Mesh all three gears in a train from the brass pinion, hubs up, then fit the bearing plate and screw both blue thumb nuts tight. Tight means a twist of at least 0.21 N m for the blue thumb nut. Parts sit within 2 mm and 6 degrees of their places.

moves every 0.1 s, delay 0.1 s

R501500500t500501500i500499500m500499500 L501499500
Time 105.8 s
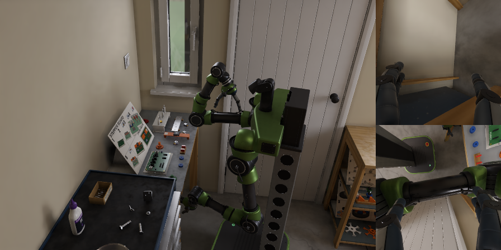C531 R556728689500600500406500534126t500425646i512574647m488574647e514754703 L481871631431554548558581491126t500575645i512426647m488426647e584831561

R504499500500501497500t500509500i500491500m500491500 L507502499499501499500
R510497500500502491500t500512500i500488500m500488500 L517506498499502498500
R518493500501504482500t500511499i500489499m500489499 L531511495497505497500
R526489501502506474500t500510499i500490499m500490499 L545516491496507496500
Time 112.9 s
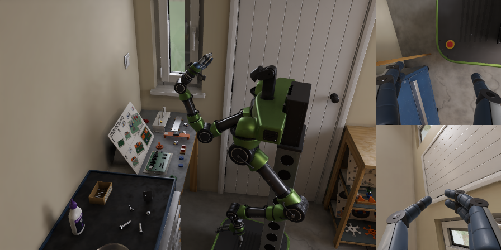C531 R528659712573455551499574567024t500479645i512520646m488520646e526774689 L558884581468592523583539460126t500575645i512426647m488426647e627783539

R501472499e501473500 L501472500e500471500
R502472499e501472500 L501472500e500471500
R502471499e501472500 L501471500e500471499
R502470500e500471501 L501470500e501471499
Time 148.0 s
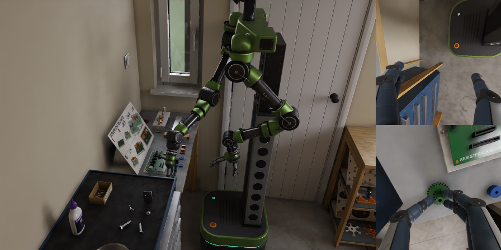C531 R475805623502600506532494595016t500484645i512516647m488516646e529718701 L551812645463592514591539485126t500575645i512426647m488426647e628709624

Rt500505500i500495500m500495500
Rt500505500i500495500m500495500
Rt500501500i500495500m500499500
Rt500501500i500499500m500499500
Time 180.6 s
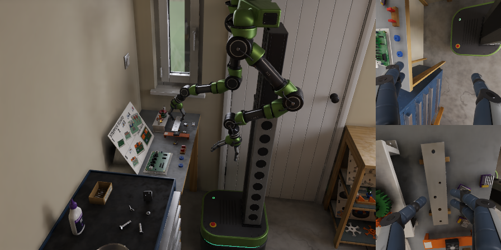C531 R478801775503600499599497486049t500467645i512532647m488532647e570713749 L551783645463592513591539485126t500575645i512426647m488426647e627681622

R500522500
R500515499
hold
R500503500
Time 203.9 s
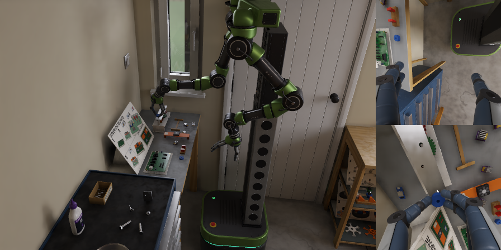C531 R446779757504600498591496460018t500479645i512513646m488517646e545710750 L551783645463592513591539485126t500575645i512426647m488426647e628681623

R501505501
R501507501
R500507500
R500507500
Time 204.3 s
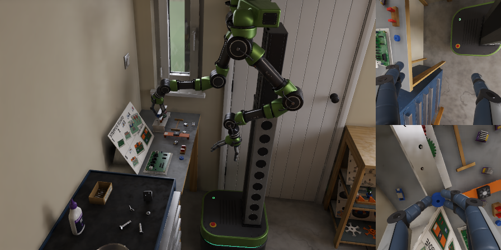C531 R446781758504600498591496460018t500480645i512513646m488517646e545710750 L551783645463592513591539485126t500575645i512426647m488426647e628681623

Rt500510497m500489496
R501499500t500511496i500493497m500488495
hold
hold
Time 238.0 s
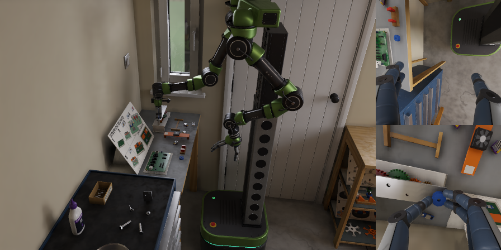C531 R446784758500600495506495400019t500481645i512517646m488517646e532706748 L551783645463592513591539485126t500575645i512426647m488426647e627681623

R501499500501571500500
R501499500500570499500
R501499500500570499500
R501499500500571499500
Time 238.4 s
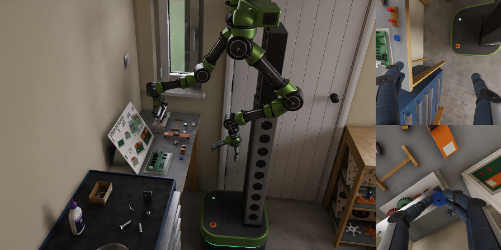C531 R446784757496600497427495431019t500481644i512517646m488517646e517698749 L551783645463592513591539485126t500575645i512426647m488426647e628681623

R501499500499571499500
R500499500499571499500
R500499500499570499500
R500499500499563500500
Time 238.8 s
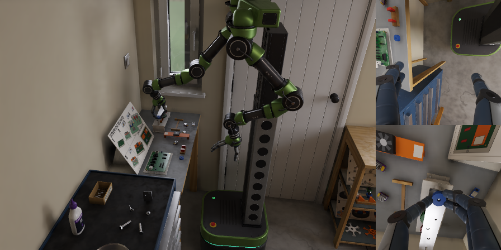C531 R446784757495600501400495492019t500481644i512516646m488517646e512695752 L551783645463592513591539485126t500575645i512426647m488426647e628681623

R500499500499554500500
R501499500498537500500
hold
R501499501
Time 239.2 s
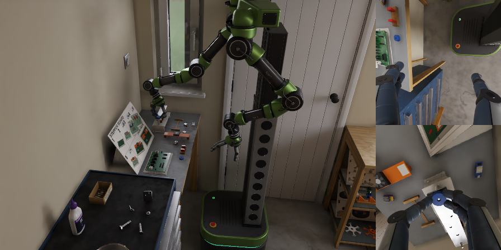C531 R446784757497600503412496547019t500481644i512517646m488517646e512695756 L551783645463592513591539485126t500575645i512426647m488426647e628681623

hold
hold
hold
R501499501500505501500t500516494i500488495m500488495
R501499501500509501500t500522490i500483493m500482492
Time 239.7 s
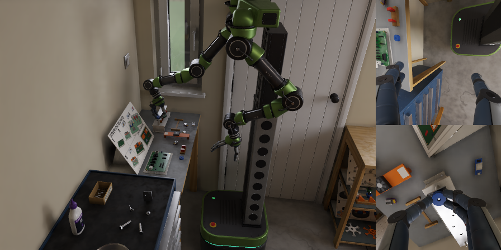C531 R446784757497600502413496550019t500481644i512517646m488517646e512695756 L551783645463592513591539485126t500575645i512426647m488426647e628681623

R501499501500516501500t500522490i500482493
R501499501500520501500
R501498501499524501500
R501498501499525501500
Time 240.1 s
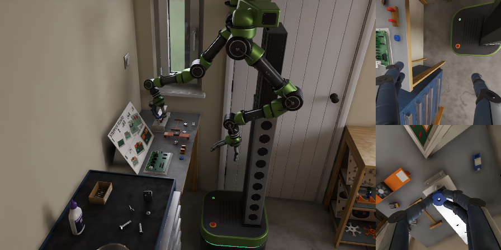C531 R446784757497600504421495561017t500482644i512516646m488516646e514696756 L551783645463592513591539485126t500575645i512426647m488426647e628681623

R500498501499526501500
R500498501499526500500
R500498501500526501500
R500498501500525501500
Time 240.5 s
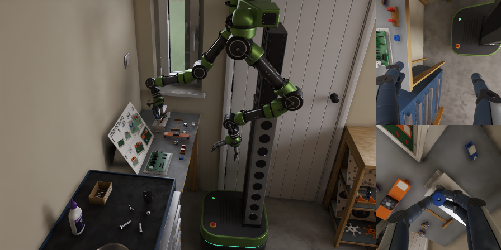C531 R446784757498600504443496582017t500482644i512516646m488516646e518699757 L551783645463592513591539485126t500575645i512426647m488426647e628681623

R500498501500525501500
R500498501499526501500
R500498501499526501500
R501498501499526501500
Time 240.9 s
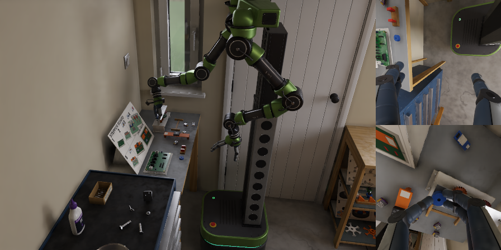C531 R446784757499600505468495595017t500482644i512516646m488516646e522701757 L551783645463592513591539485126t500575645i512426647m488426647e628681623

R501498501500526501500
R501497501500526501500
R501497501500526501500
R501497501500525501500
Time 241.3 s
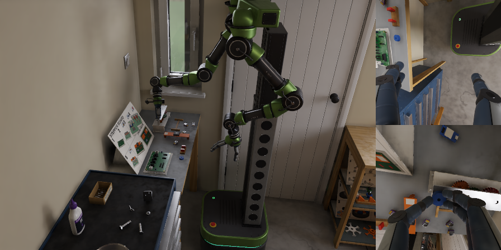C531 R446784757501600505496495600017t500482644i512516646m488516646e527704757 L551783645463592513591539485126t500575645i512426647m488426647e628681623

R501498500500525501500
R500498500500526502500
R500498501500526502500
R500498501500526502500
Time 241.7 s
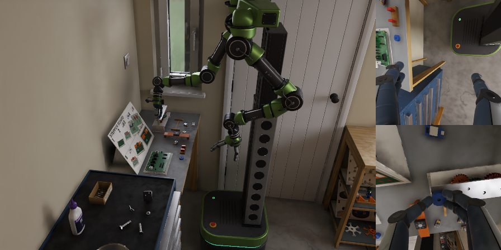C531 R446784757502600505523495597017t500482644i512516646m488516646e532706756 L551783645463592513591539485126t500575645i512426647m488426647e628681623

R500499501500526501500
R500499501500526501500
R500499501500525501500
R501498501500525501500
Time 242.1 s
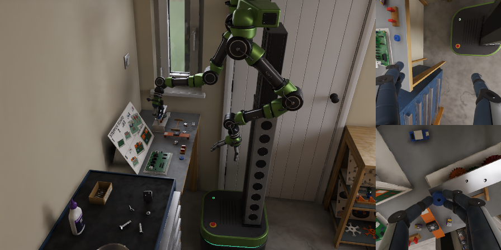C531 R446784757503600504549495587017t500482644i512516646m488516646e536707755 L551783645463592513591539485126t500575645i512426647m488426647e627681623

R501498501500525501500
R501498501500526501500
R501498501500526502500
R501499502500526502500
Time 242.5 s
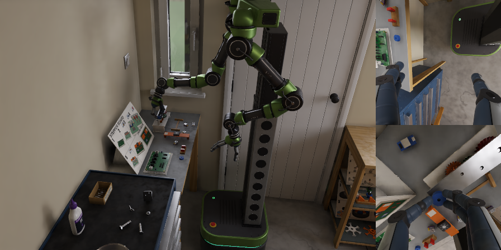C531 R445784757504600503571494570017t500482644i512516646m488516646e540709754 L551783645463592513591539485126t500575645i512426647m488426647e628681623

R501498502500525501500
R501498501500525501500
R501498501500525501500
R501498501500526501500
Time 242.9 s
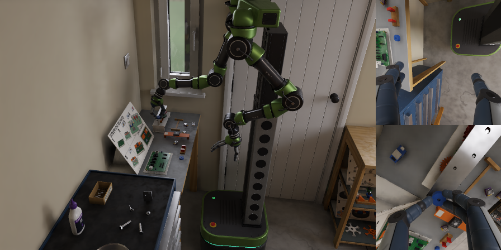C531 R445784757505600502588495548017t500482644i512515646m488516646e543709753 L551783645463592513591539485126t500575645i512426647m488426647e628681623

R501498501501526501500
R501498501501524501500
R501498501501517501500
R501498501500510501500
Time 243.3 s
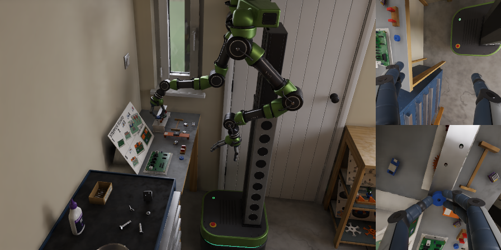C531 R445784757505600501597495522017t500482644i512515646m488516646e544710752 L551783645463592513591539485126t500575645i512426647m488426647e627681623

hold
hold
hold
hold
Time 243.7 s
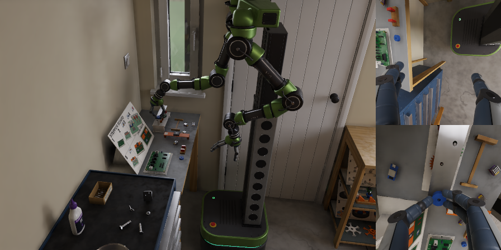C531 R445784757505600501599495516017t500482644i512515646m488516646e544710752 L551783645463592513591539485126t500575645i512426647m488426647e627681623

Rt500516494i500487495m500487495
R501498501500499501500t500506498i500495498m500495498
R500498501500497501500t500499500i500501500m500501500
R500498501500495501500t500498500i500502500m500502500
R500497501501492501500t500497500i500503500m500503500
R500495501500482500500t500497500i500504500m500504500
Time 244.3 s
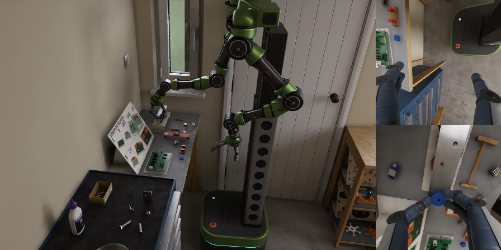C531 R446784758505600501598495519021t500479645i512517646m488518646e545710752 L551783645463592513591539485126t500575645i512426647m488426647e628681623

R501494500500468500500t500494500i500508500m500508500
R501495500500451500500t500496500m500508500
R501497499500438500500m500505500
R500498499499430500500
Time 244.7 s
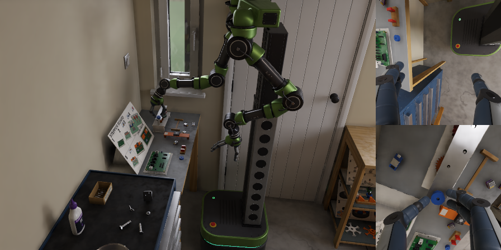C531 R446782758505600503584494554035t500474645i512525646m488526646e542709754 L551783645463592513591539485126t500575645i512426647m488426647e628681623

R499499498499427500500t500499500
R499499499499425500500t500499501
R500499498499425500500
R501499499498425499500
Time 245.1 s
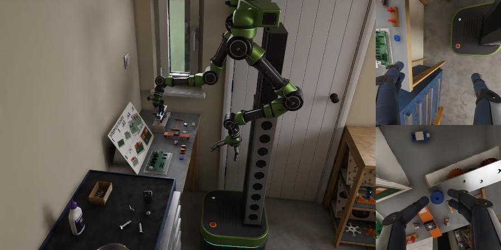C531 R446782757501600506520494598037t500473645i512526646m488526646e530705757 L551783645463592513591539485126t500575645i512426647m488426647e628681623

R502499499499425499500
R502498500499425499500
R502498500500425498500
R502498500500425498500
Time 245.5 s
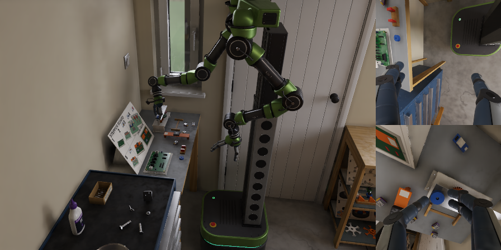C531 R446783757496600504441494581037t500472646i512526646m488526646e518698757 L551783645463592513591539485126t500575645i512426647m488426647e628681623

R502499500500425498500
R502500500500425498500
R502502500501426499500
R502503501501433499500
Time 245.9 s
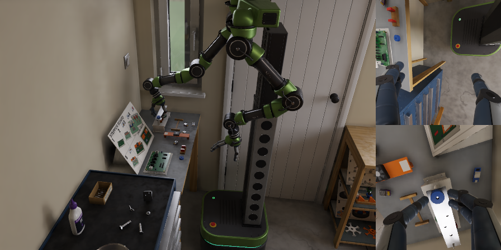C531 R446783758495600500401495512037t500472646i512526646m488526646e511694753 L551783645463592513591539485126t500575645i512426647m488426647e628681623

R503504501501443499500
R503502501501462499500
R502501501501479499500
hold
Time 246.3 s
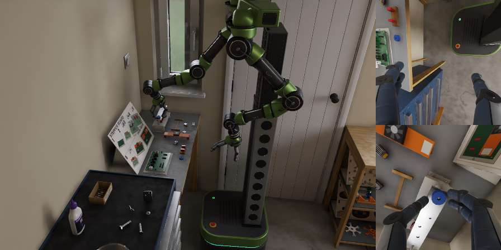C531 R447784758496600498410495458037t500472646i512526646m488526646e513695751 L551783645463592513591539485126t500575645i512426647m488426647e628681623

hold
hold
hold
R501499500500501501500t500505500i500497501m500497501
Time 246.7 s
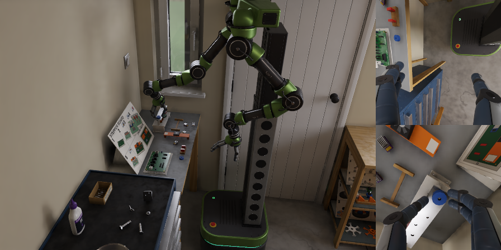C531 R446784758497600498413496451037t500472646i512526646m488526646e513696750 L551783645463592513591539485126t500575645i512426647m488426647e628681623

R501499500500502501500i500496501m500496501
R501499500500504500500t500506500i500496500m500495500
R501499500500506500500t500506500i500494500m500494500
R501499499500510500500t500505500i500494500m500494500
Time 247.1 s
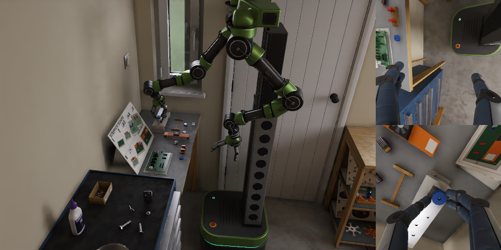C531 R446784758496600498411496454025t500479646i512521647m488522647e513695750 L551783645463592513591539485126t500575645i512426647m488426647e627681623

R501499499500514500500t500506500i500495500m500494500
R500499499500519500500t500500499i500499500m500494500
R501499499500522500500t500506497i500495498m500496498
R501500500500525500500t500516494i500488496m500490496
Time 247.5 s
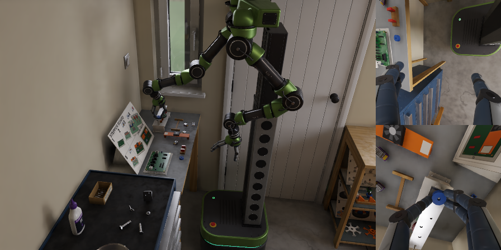C531 R446784758496600499404496471021t500480646i512518647m488517647e511694751 L551783645463592513591539485126t500575645i512426647m488426647e628681623

R502499500500526500500t500520492i500486495m500488495
R501499500500526500500t500518493
R500499500500526500500t500519492i500485494m500487495
R500499500500526500500t500521490i500483493m500485493
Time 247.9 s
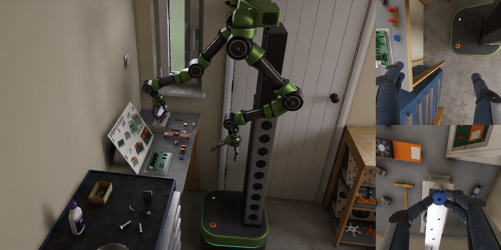C531 R447784757496600500400496496018t500482645i512518647m488517646e510694752 L551783645463592513591539485126t500575645i512426647m488426647e628681623

R500499500499526501500t500523489i500481492m500483493
R500498500499526501500
R500498500500526501500
R500498500500526500500
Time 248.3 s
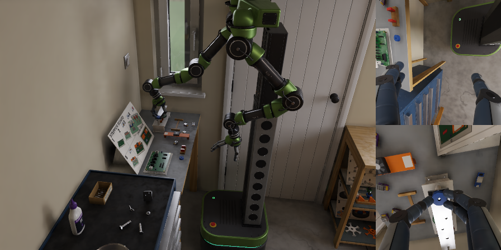C531 R447784757496600501404496528017t500483645i512517646m488516646e511694755 L551783645463592513591539485126t500575645i512426647m488426647e628681623

R500498500500526500500
R500498500500526500500
R500498500500526501500
R500498500500526501500
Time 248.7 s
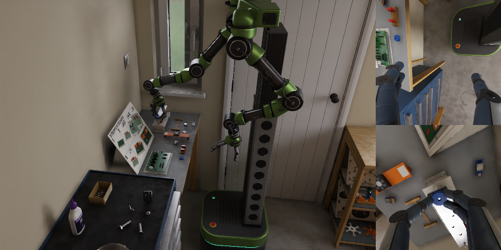C531 R447784757497600503414496550017t500483645i512517646m488516646e512695756 L551783645463592513591539485126t500575645i512426647m488426647e628681623

R499498500500526501500
R500498500500526501500
R500498500500527501500
R499498501500527501500
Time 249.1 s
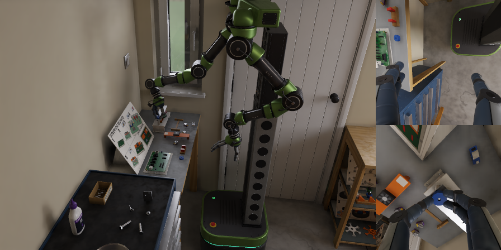C531 R446784757497600504434495575017t500483645i512517646m488516646e517698757 L551783645463592513591539485126t500575645i512426647m488426647e628681623

R499498501500527500500
R499498501500526500500
R499498501500525501500
R499498501500521501500
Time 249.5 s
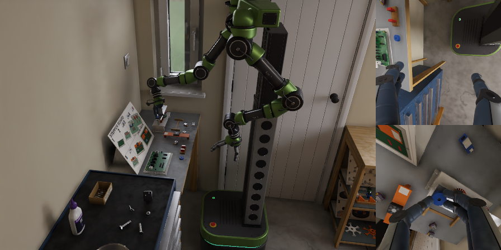C531 R446784757499600505458495591017t500483645i512517646m488516646e520700757 L551783645463592513591539485126t500575645i512426647m488426647e628681623

R499498501500516501500
R500498502500513501500
R500498502500511501500
R500498502500510501500
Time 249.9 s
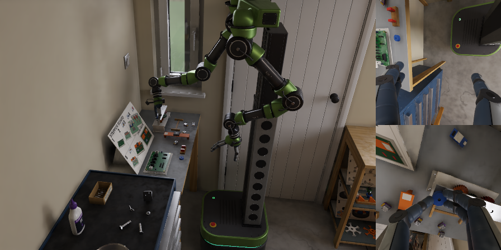C531 R446784757499600504473496596017t500483645i512517646m488516646e523701757 L551783645463592513591539485126t500575645i512426647m488426647e628681623

R500498501500509501500
R501499500500500500500
hold
hold
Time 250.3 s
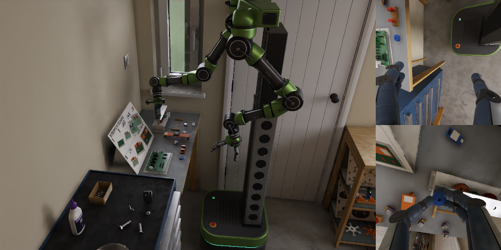C531 R446784757499600504477496597017t500483645i512517646m488517646e524702757 L551783645463592513591539485126t500575645i512426647m488426647e628681623

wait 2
Rt500522490i500483493
Rt500511496i500492497m500492497
R501498501t500499500i500500501m500500501
Rt500498500i500501500m500501500
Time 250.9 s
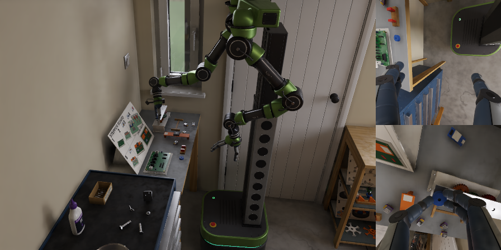C531 R446784757499600504475496597018t500482645i512517646m488517646e523701757 L551783645463592513591539485126t500575645i512426647m488426647e627681623

R501496501t500498500i500503500m500502500
R502488499t500497499i500504499m500504499
R504480496t500493500i500508500m500508500
R511480482500497500500t500493500
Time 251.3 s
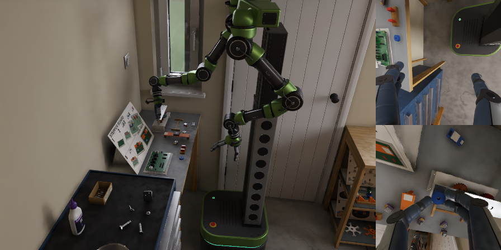C531 R446782757499600504475496597025t500478645i512521646m488520646e524702757 L551783645463592513591539485126t500575645i512426647m488426647e627681623

R520487466500495500500t500496501
R527498451500492500500i500502500
R531507442500492500500
R532512437500491500500
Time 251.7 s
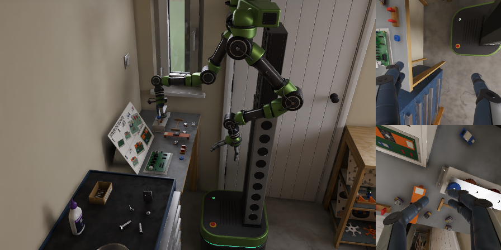C531 R452778746499600504470495595036t500473646i512527647m488526647e530705754 L551783645463592513591539485126t500575645i512426647m488426647e627681623

R532514435500491500500
R530515434499490500500
R529516434499490500500
R529516435499490500500
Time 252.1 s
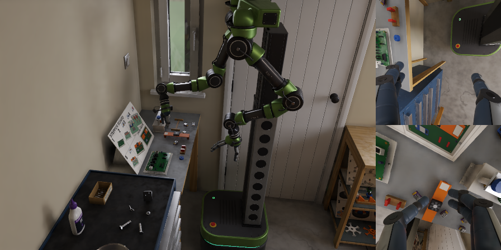C531 R463784723498600505459495591037t500473646i512527647m488526647e540709746 L551783645463592513591539485126t500575645i512426647m488426647e627681623

R529516437499491501500
R531516437499491501500
R532515437499491500500
R533515437499490500500
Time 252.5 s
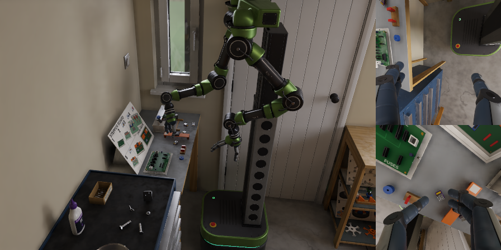C531 R472789702497600504450495586037t500473646i512527647m488526647e544709742 L551783645463592513591539485126t500575645i512426647m488426647e627681623

R533515439499491500500
R531515442499491500500
R528514446499492500500
R523512455499493500500
